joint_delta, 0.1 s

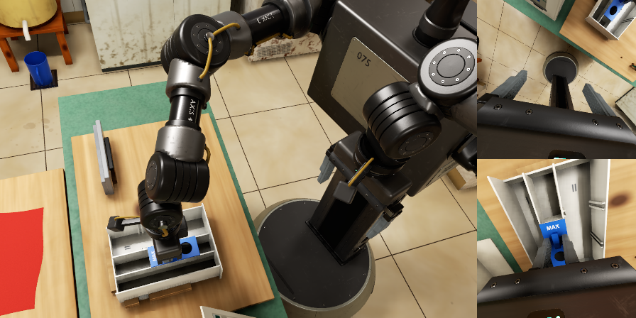R joints 101 -5 -119 62 -68 24 -5, 609 -37 74, 0 0 -100, -29 -96 0, 23. L joints 139 26 -95 129 -73 44 -162, 357 149 332, 0 0 -100, 0 -100 0, 110. Torso joints 756. Base. Camera 740 291 909, -39 -43 -81, -82 56 9

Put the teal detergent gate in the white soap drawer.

R508503505506494502506500 L500500500500500500501500 B500500500
